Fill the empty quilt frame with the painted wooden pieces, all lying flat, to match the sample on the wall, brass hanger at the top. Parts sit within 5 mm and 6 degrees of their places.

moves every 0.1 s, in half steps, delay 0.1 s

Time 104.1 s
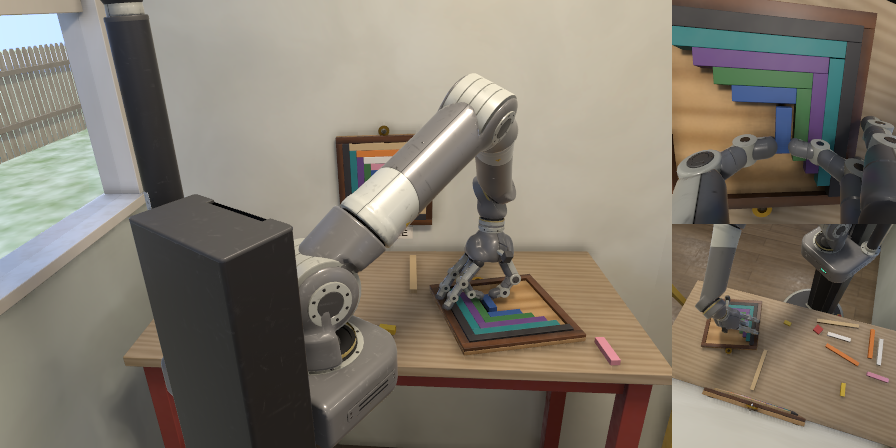C524 R581674518494599485401492490012t500480658i530606671m500515660r470606671e554546456

R493500493
hold
hold
R500500500499500502500t500502499i500500499m500497499
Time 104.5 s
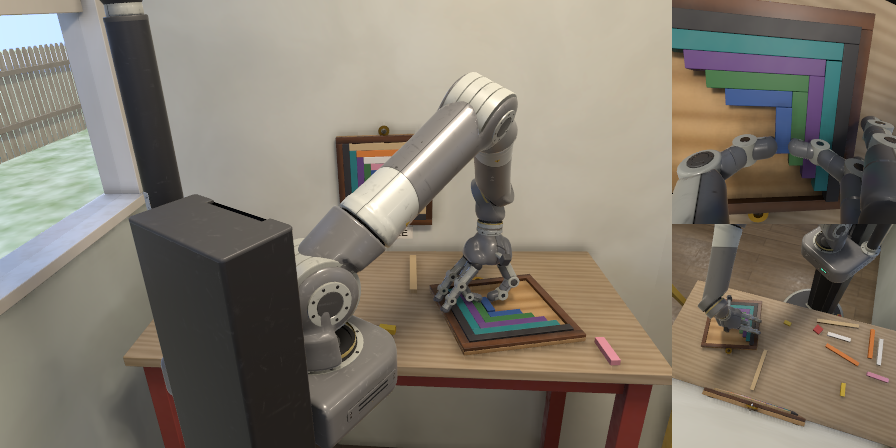C524 R580675517494599485401492490012t500480658i530606671m500515660r470606671e554545456

Rt500501500i500500499m500499500
Rt500499500i500501500m500501500
Rt500498500i500501500m500502500
Rt500496500m500504500
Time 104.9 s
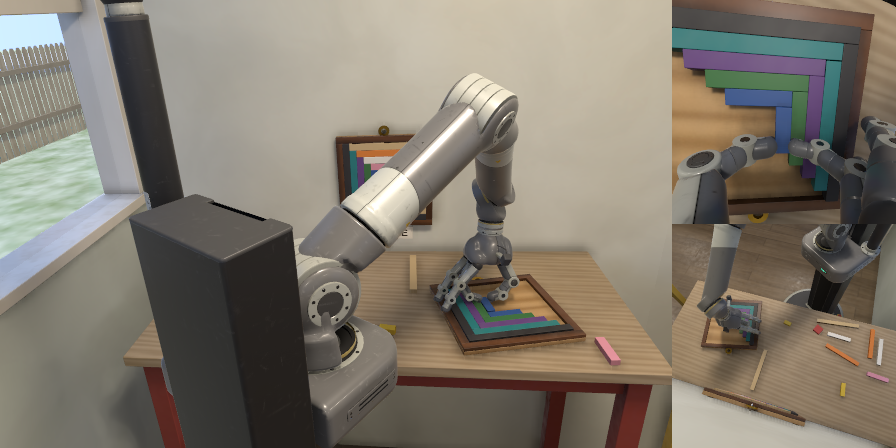C524 R580675517493599485401491490012t500480658i530606670m500515660r470606671e555546456

Rt500495500m500505500
Rt500489500i500509494m500513500r500509494
Rt500490501i500513490m500512500r500513491
Ri500513490r500514490
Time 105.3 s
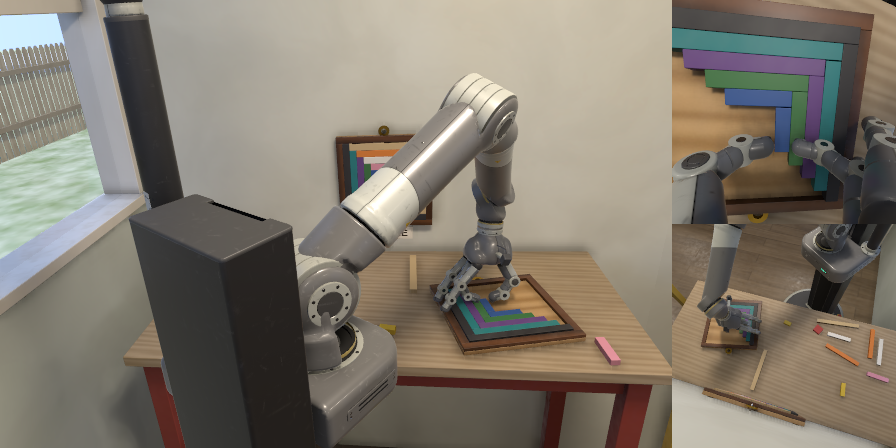C524 R580675517493599485401492490025t500474658i530608670m500522660r470608669e555546456

Ri500510492r500510492
R500498500t500499500r500506495
R500486500i500504497r500504497
R498474499
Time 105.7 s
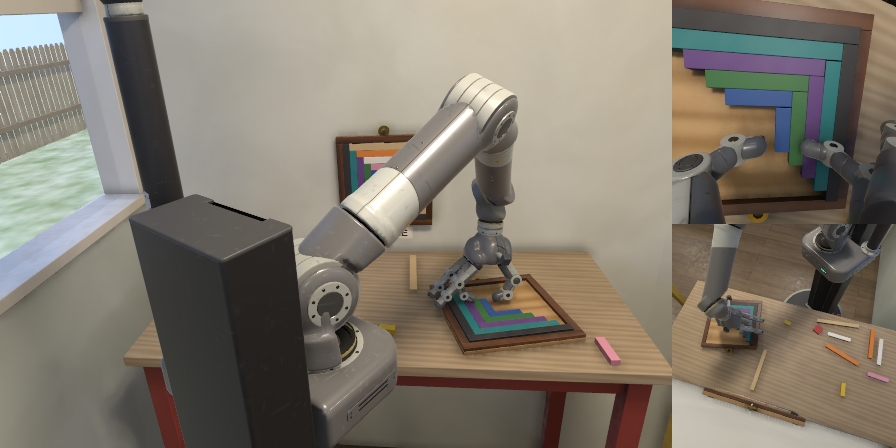C524 R580675517493599485401492490040t500467658i530623659m500530660r470622659e555546456

R488468497500496500500
R472470495500492500500
R443480491500484500500
R419490488500476500500
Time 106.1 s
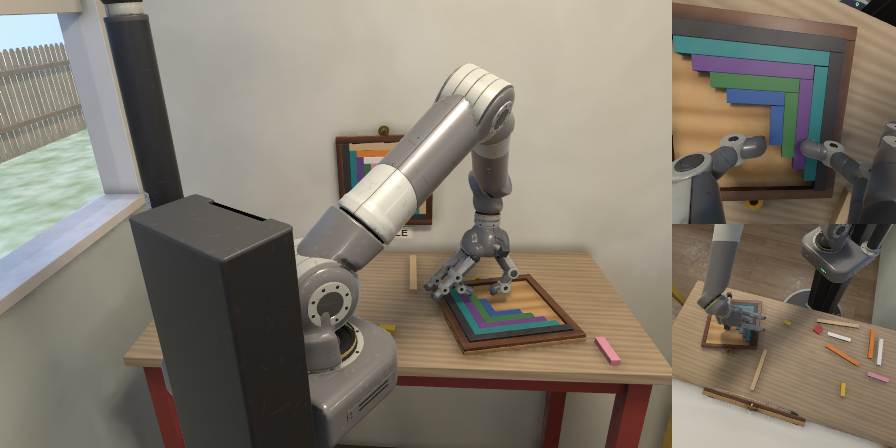C524 R577669516494599485401492487040t500467658i530625657m500531660r470625657e552541454

R398496484500474500500
R386498483500474500500
R380498481499472502500
R380498481499472502500
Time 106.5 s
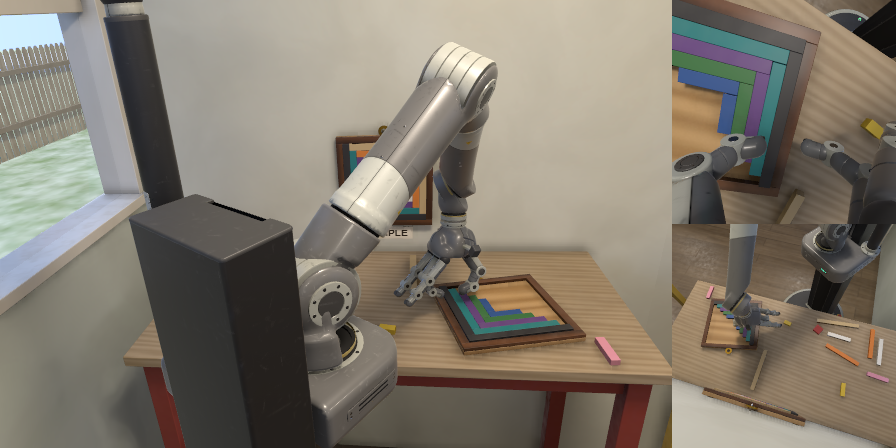C524 R556668513497599484405492469040t500467658i530625657m500531660r470625657e544532453

R380500481499472502500
R380500481499474502500
R380500481499474502500
R380500481499472502500
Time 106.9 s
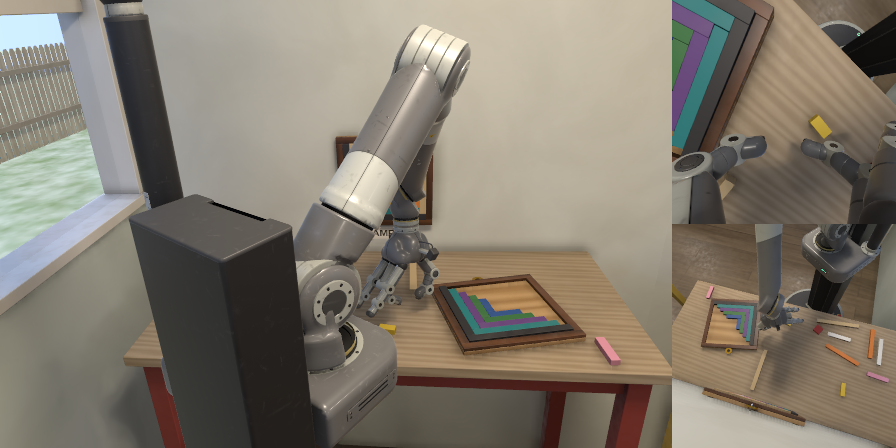C524 R529667509501599484414492449040t500467658i530625657m500531660r470625657e534525455

R383500481499472502500
R383500481501472503500
R383504481501472503500
R389510482500474500500
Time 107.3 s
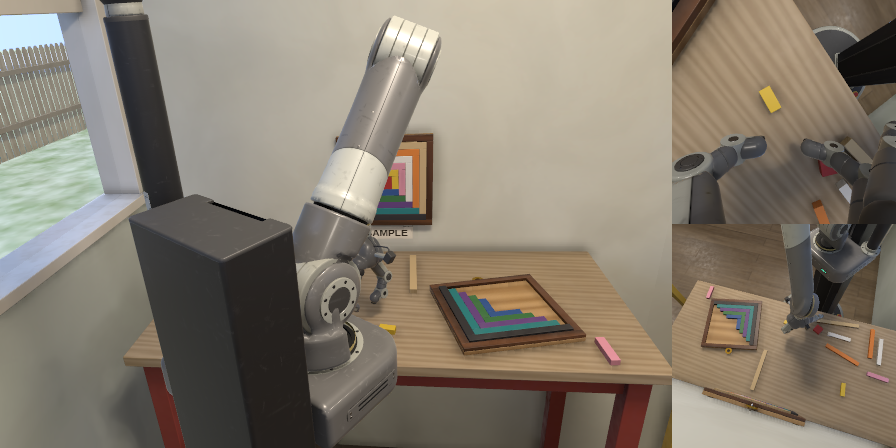C524 R503668506504599484427492432040t500467658i530625657m500531660r470625657e524522460

R404520485499476502500
R423526489499480502500
R451522491501486503500
R470514494501490503500
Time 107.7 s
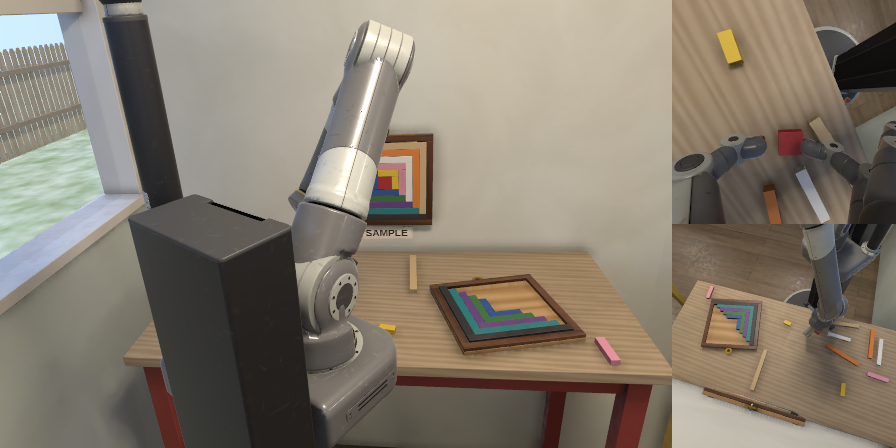C524 R481672503507599485441492420040t500467658i530625657m500531660r470625657e515524469

R486506495
hold
R500500500500500500500
hold
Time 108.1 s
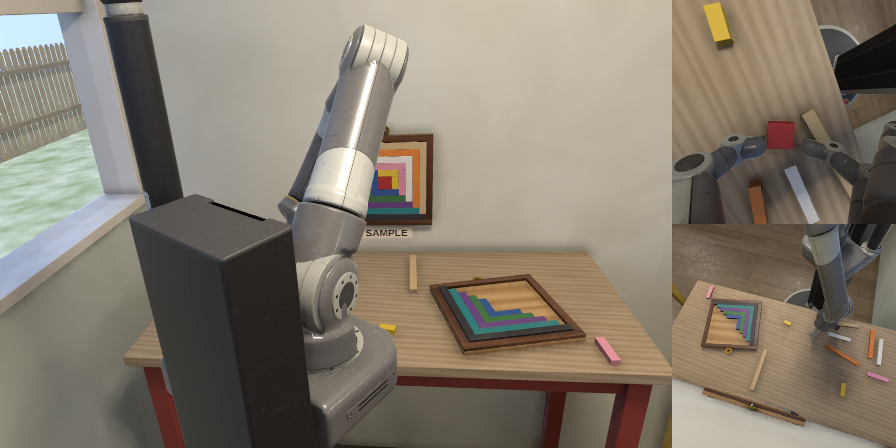C524 R477673502507599485444491417040t500467658i530625657m500531660r470625657e514525471

hold
R502516501
R503530502
R502528501
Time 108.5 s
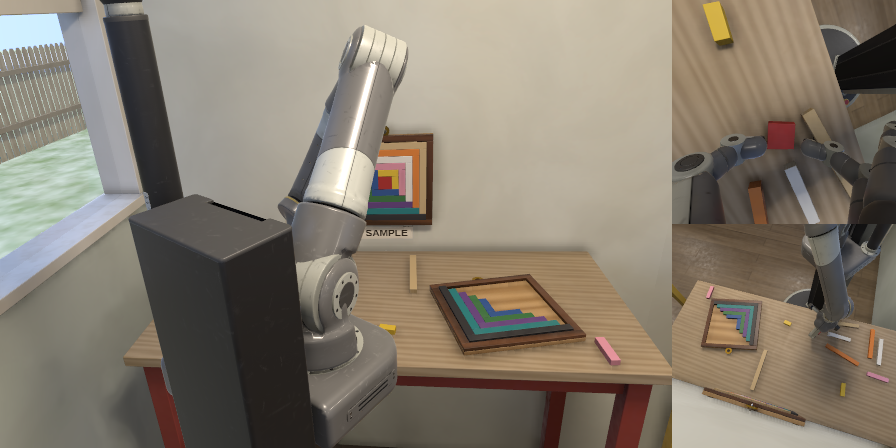C524 R477675502507599485444491417040t500467658i530625657m500531660r470625657e514526472

R500518500
hold
R500502500
hold
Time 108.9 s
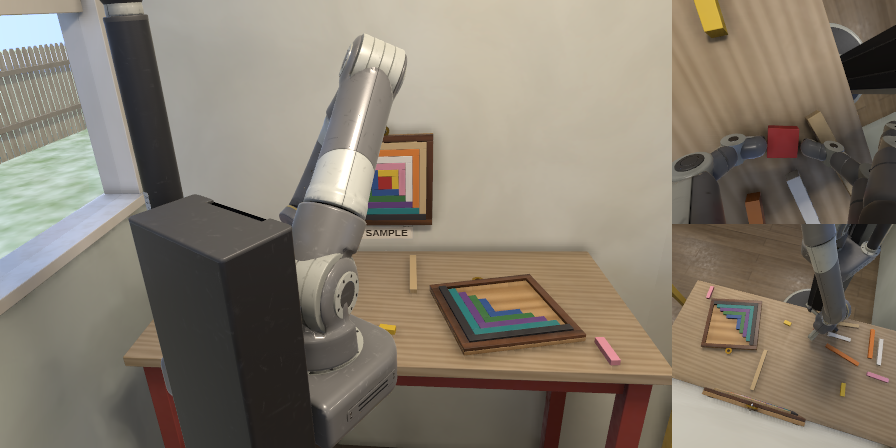C524 R478679502507599485444491417040t500467658i530625657m500531660r470625657e513529476

hold
Rt500505500m500495500
Rt500506500
Rm500495500
Rt500504500m500495500
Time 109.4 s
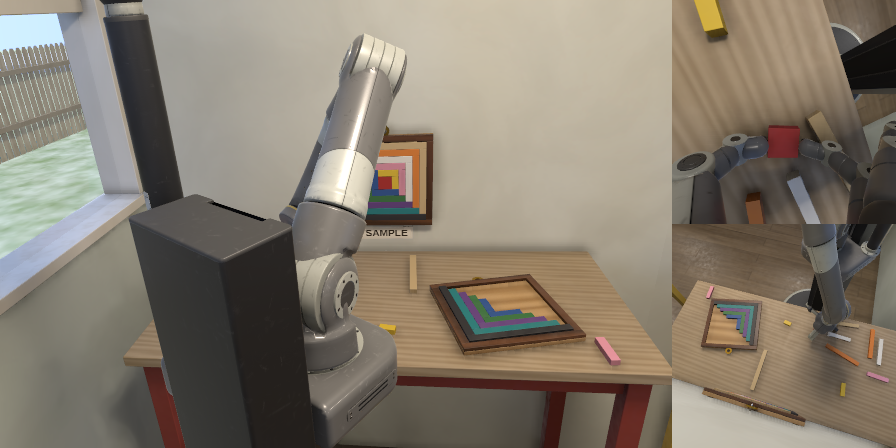C524 R478679502507599485444491417034t500470658i530625657m500527660r470625657e513529476

Rt500499499m500497499
Rt500500498i500496503m500495497r500496503
Ri500494506r500494505
R500494500t500502499i500493506m500495498r500493506
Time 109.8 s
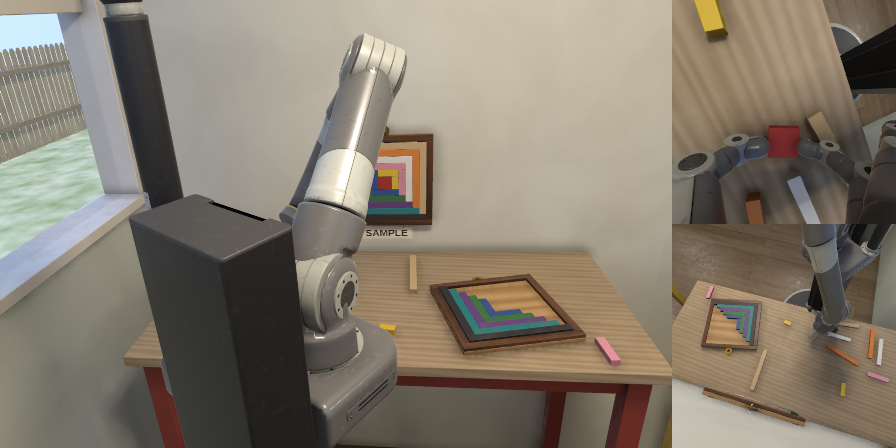C524 R478679502507599485444491417032t500470657i530621660m500525660r470621660e513529475

R501484498i500492506m500496499r500492506
R501474498i500493505r500493505
R500470500t500503499
R502470501500502500500i500495503r500495503
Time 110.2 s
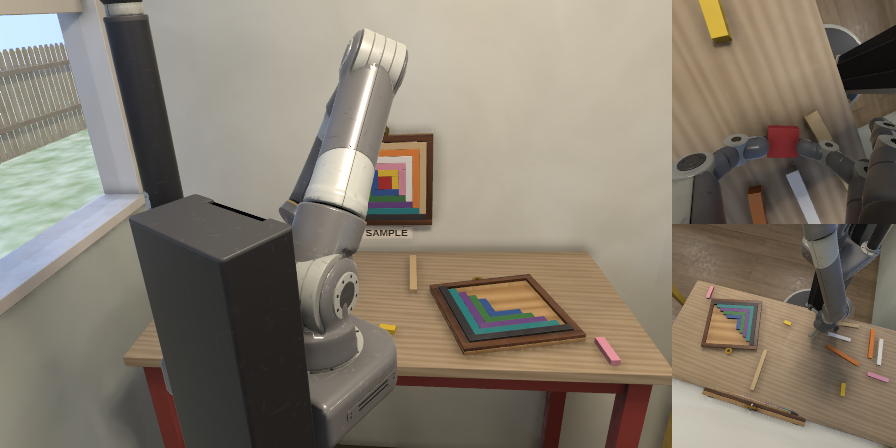C524 R478674502507599485444491417031t500470658i530612667m500525660r470612667e514526472

R509472501500508500500i500495503r500495503
R528472502500522500500i500495503r500494503
R553474504500538500500
R576482508500552500500
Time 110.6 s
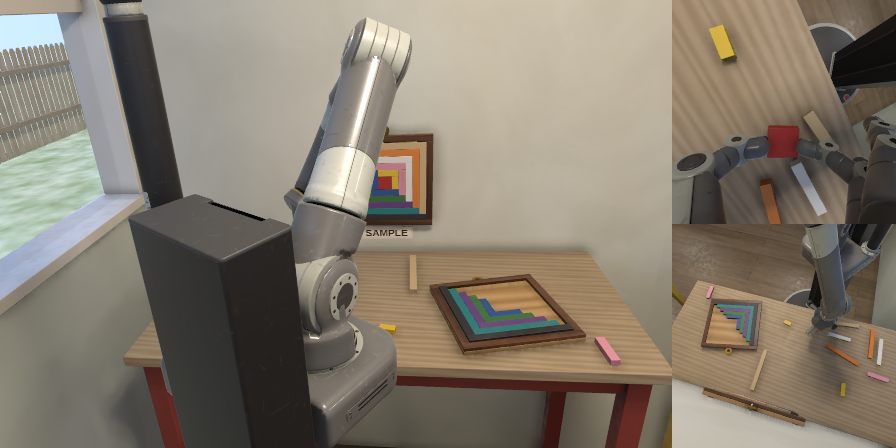C524 R482669502505599485435492425031t500470658i530607670m500525660r470606670e515522467

R596492512500560500500
R606496511500564500500
R610498512500564500500
R611500510499564497500
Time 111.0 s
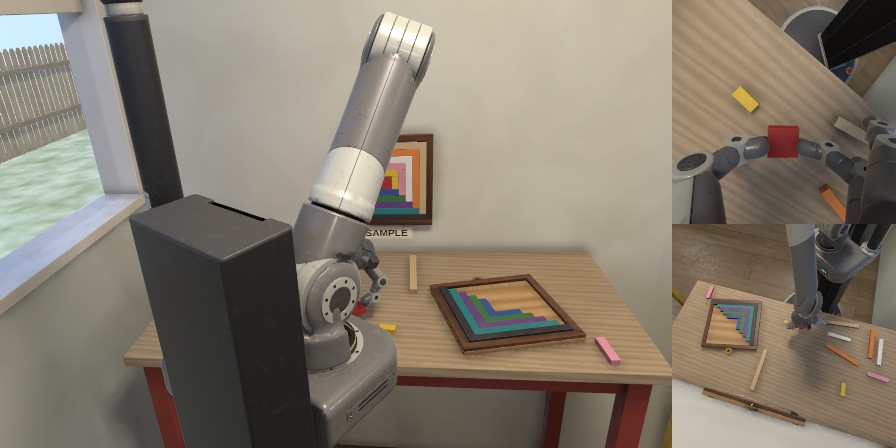C524 R503667505498599484408492462031t500470658i530607670m500525660r470605670e523521459

R610502512499564497500
R610500512501564498500
R611500510501564498500
R610500512499564497500
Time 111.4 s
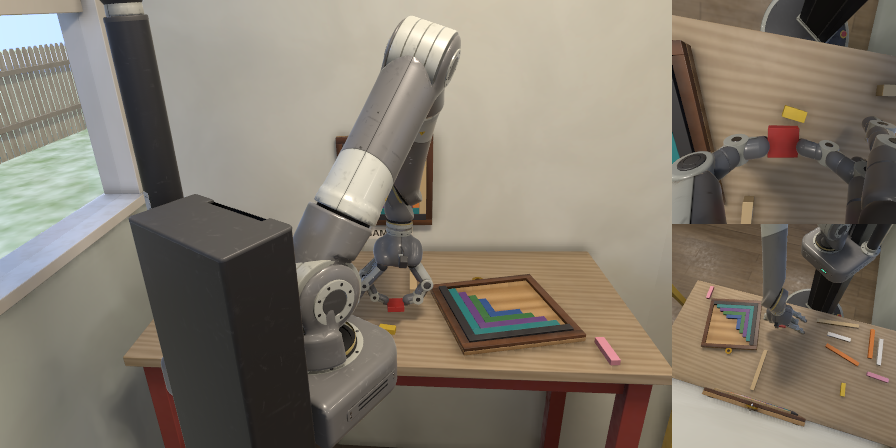C524 R527667507491599487401492511031t500470658i530607670m500525660r470605670e531522453

R608500512499564497500
R609500511501564498500
R610500509501564498500
R611500510498564499500
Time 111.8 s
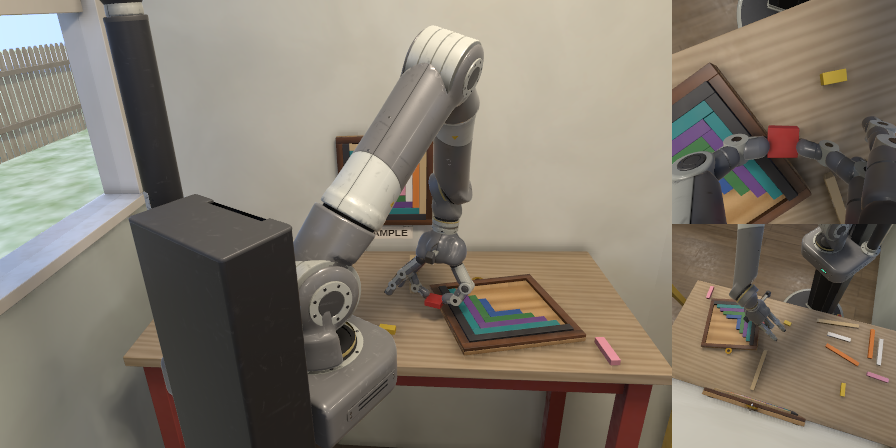C524 R551667509487599492418493557031t500470658i530607670m500525660r470605670e539526450

R609500511498564499500e538528494
R606502511501564498500
R603504509501562498500
R586510508499556497500
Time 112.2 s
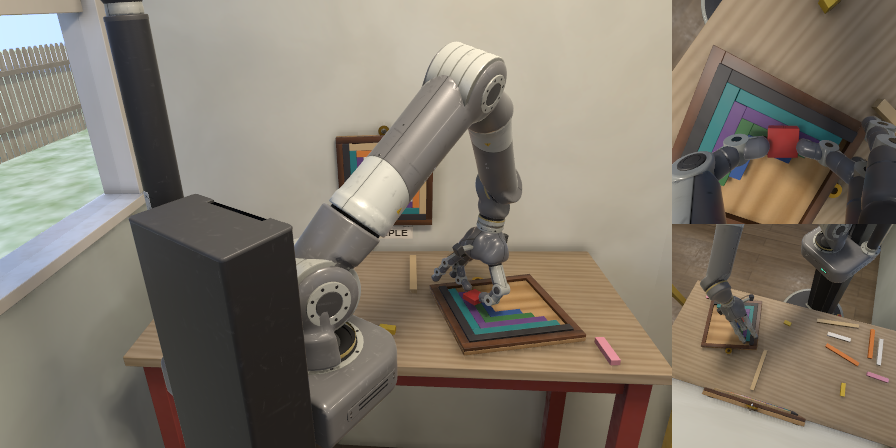C524 R575667511484599499456494589031t500470658i530607670m500525660r470605670e547532449

R568512507499548497500
R544510506501534498500
R528506502501520498500
R512502501501510498500
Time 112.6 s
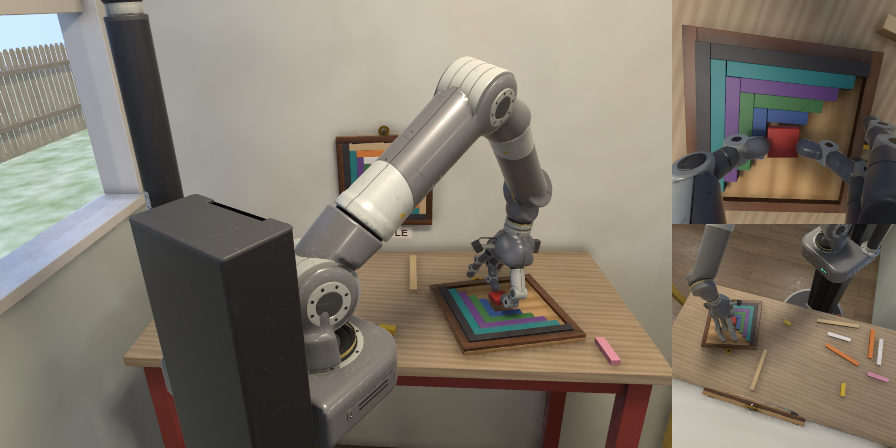C524 R589670513485599503486495599031t500470658i530607670m500525660r470605670e552538450

R502500501
hold
hold
R500510500
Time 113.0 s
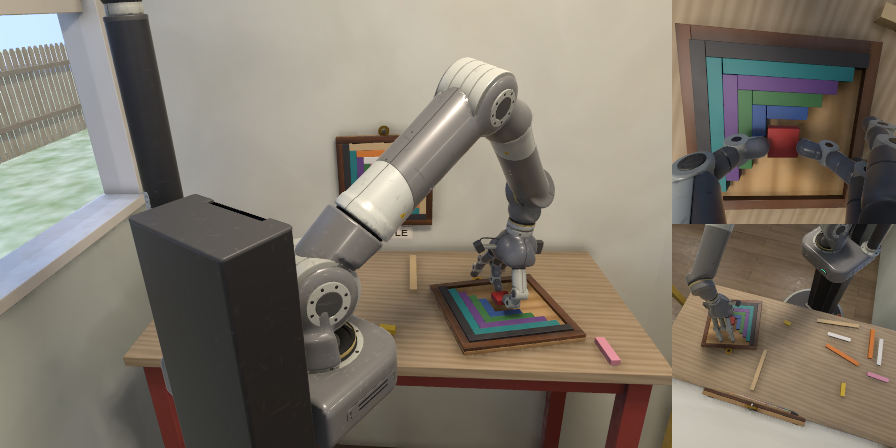C524 R590670513486599504489495599031t500470658i530607670m500525660r470605670e552538450

R499518502500500500500
R499522502499502502500
R498520499
R496512492
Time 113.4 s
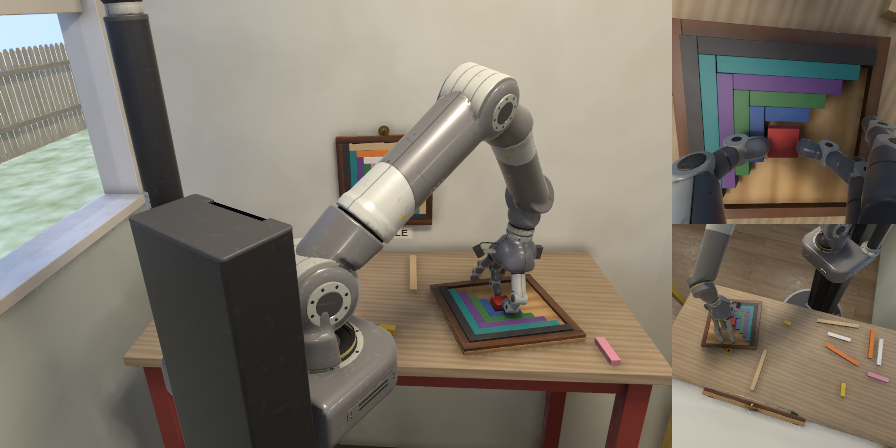C524 R589674513485599503490495599031t500470658i530607670m500525660r470605670e554541452

R493504488
R496498492
hold
hold
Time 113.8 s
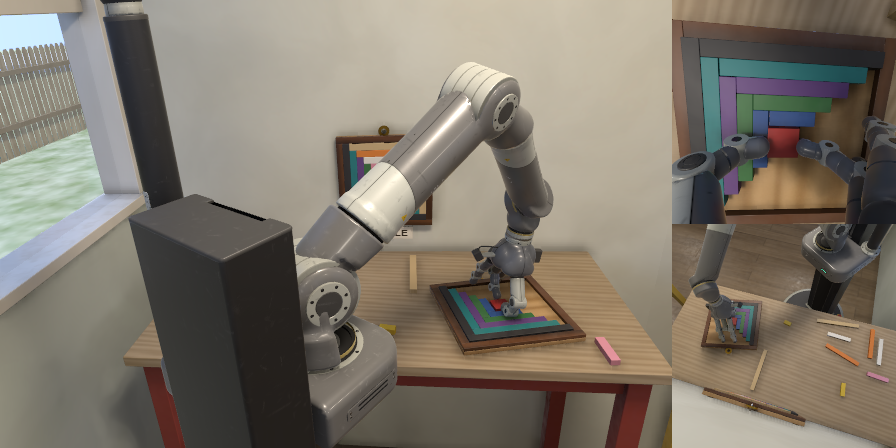C524 R588674511485599504490495599031t500471658i530607670m500525660r470605670e553540451

Rt500502500i500499501m500497499
Rt500501500i500499500m500499500
Rt500499500i500500499m500501500
Rt500497500i500501499m500502500
Rt500496500m500504500
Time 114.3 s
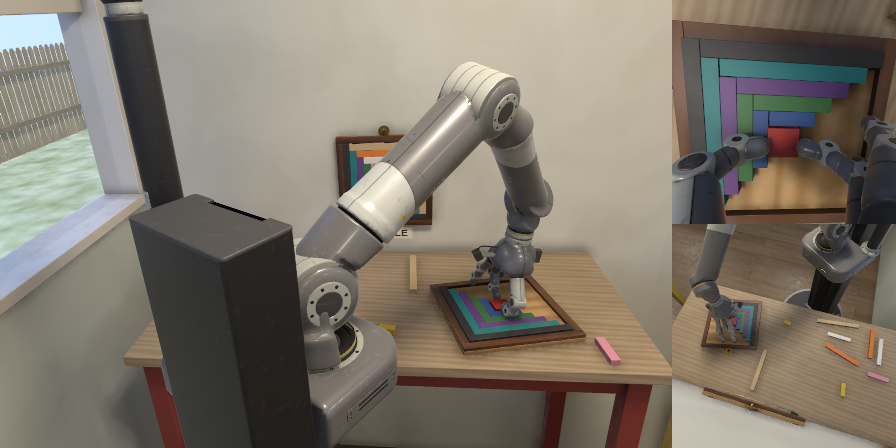C524 R588674511485599504490495599031t500471658i530605671m500525660r470605670e553540451

Ri500508495m500505500r500509494
Ri500511493r500514491
Ri500512492r500515490
Ri500510493r500510493
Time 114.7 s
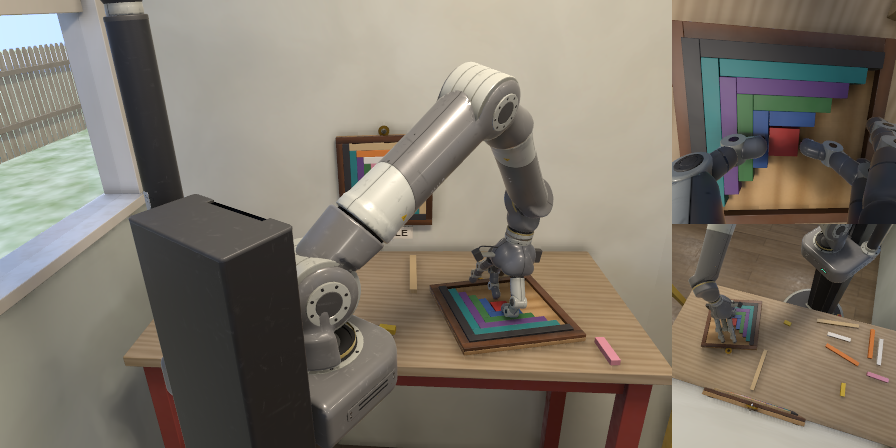C524 R588674511485599504490495599040t500467658i530613666m500530660r470613666e553540451

Ri500507494r500506495
R500498500
R500488500i500502498
R498476499i500505496
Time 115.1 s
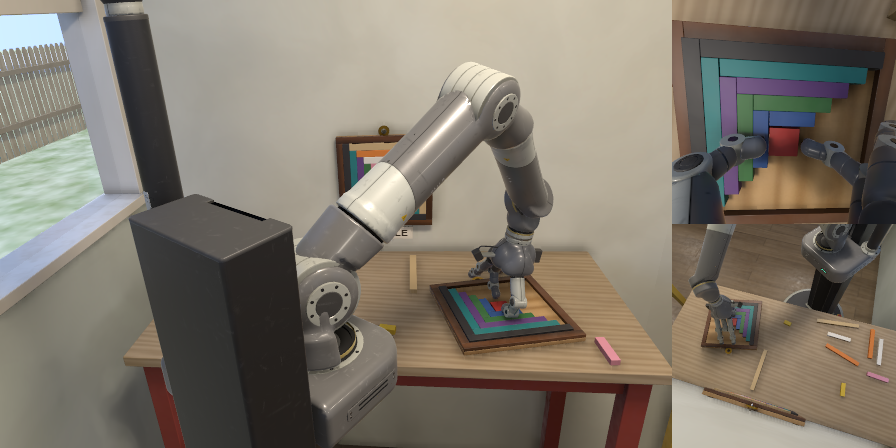C524 R588674511485599504490495599041t500466658i530621660m500531660r470624658e553540451

R488472497500502500500
R472474495500506500500i500503497
R450480492500510500500
R427490487502514501500
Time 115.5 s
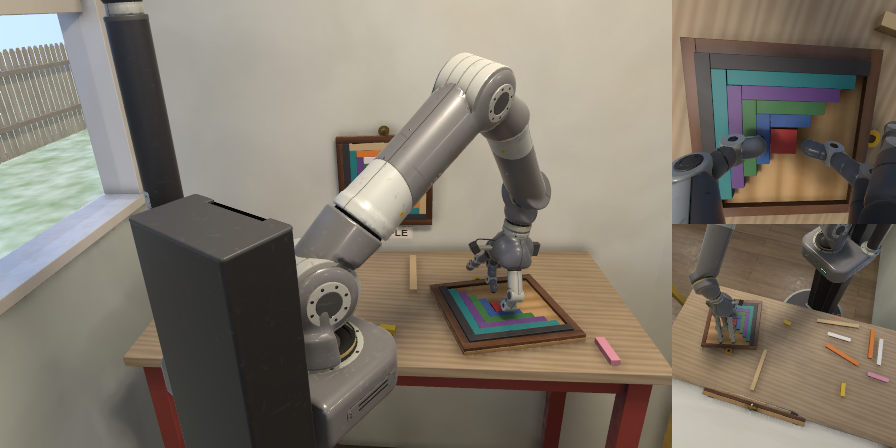C524 R586669511486599504492495600041t500466658i530625657m500531660r470624657e550535449

R406496482502516501500
R395498480500516500500
R390498481500516500500
R390500481502516501500
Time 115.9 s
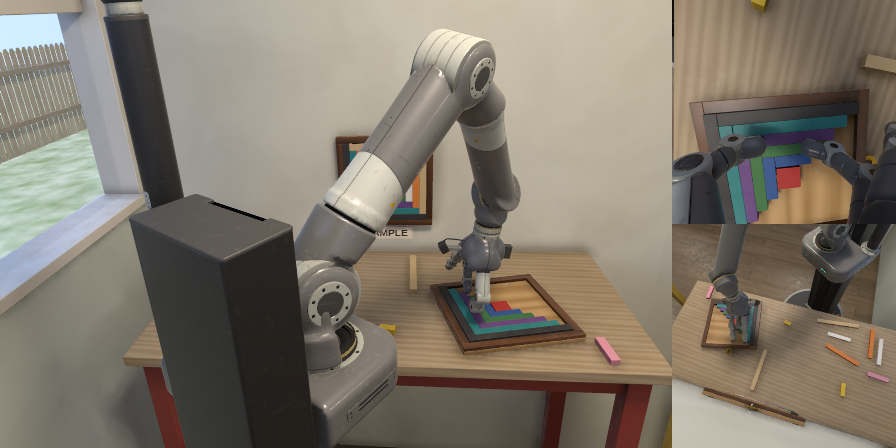C524 R566668508486599507504494600041t500466658i530625657m500531660r470624657e541526447

R391500479502516501500
R393500480502516501500
R394504481502516501500
R399512482500514500500
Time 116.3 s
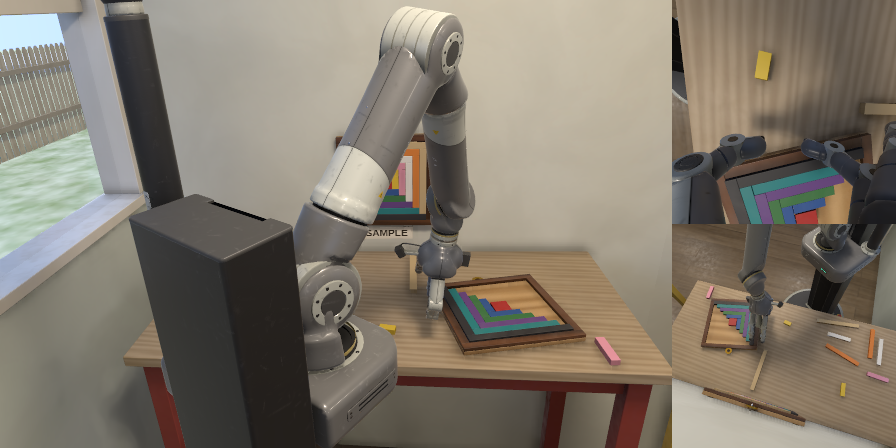C524 R542668504488599510516492598041t500466658i530625657m500531660r470624657e529517446

R412520484500514500500
R429524488502512501500
R452522492502508501500
R473514494500504500500
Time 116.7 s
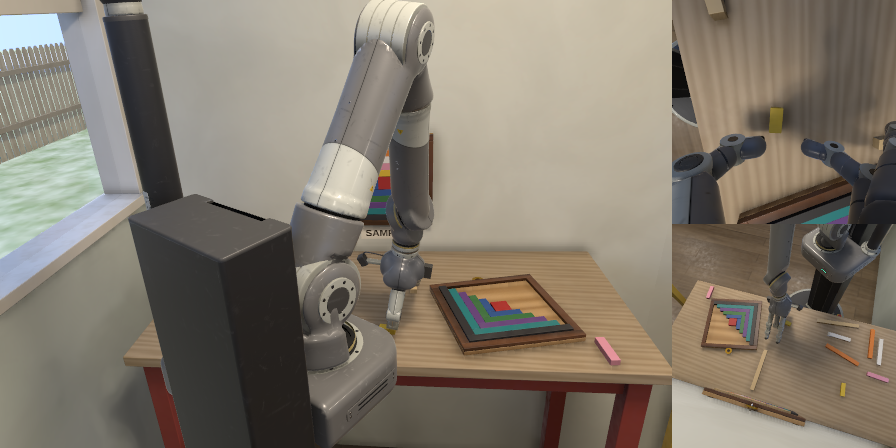C524 R521672500489599512528491596041t500466658i530625657m500531660r470624657e520515451

R488506497500502500500
hold
R500500500
hold
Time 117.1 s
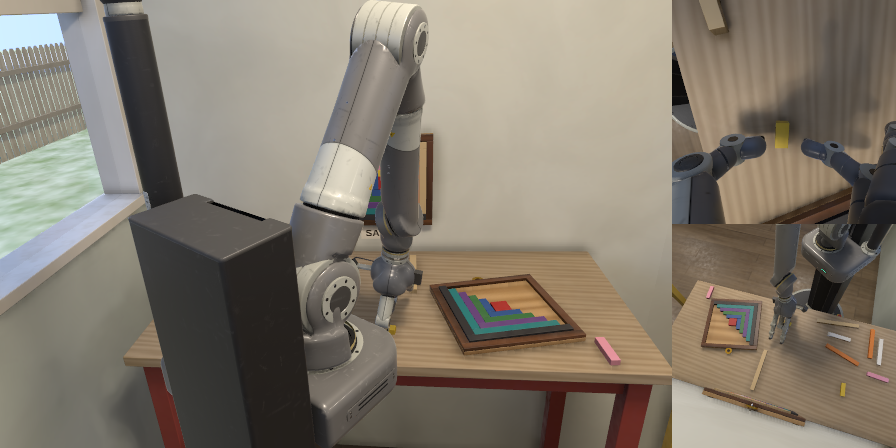C524 R519673500490599512529491595041t500466658i530625657m500531660r470624657e519515451

hold
hold
R500516500t500506500m500495500
R497530501
